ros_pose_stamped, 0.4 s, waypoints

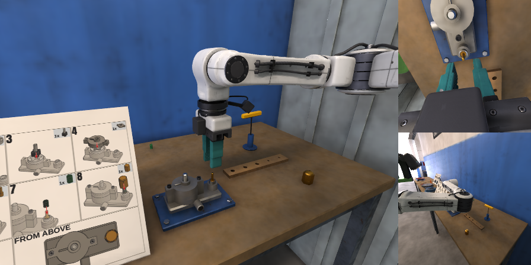R 762 198 116, -1 0 -100, 100 10 -1, 28. Base. Camera 356 364 364, 88 -29 -37, -31 -95 -2
pose: {position: {x: 0.7618, y: 0.1983, z: 0.1162}, orientation: {x: -0.672, y: -0.741, z: 0.002, w: 0.002}}
gripper: {position: 0.0277}
base: {forward: 0.0000, left: 0.0000, turn_left: 0.000}

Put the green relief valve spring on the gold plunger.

pose: {position: {x: 0.7642, y: 0.1977, z: 0.1279}, orientation: {x: -0.672, y: -0.741, z: 0.001, w: 0.002}}
base: {forward: 0.0001, left: 0.0001, turn_left: 0.000}
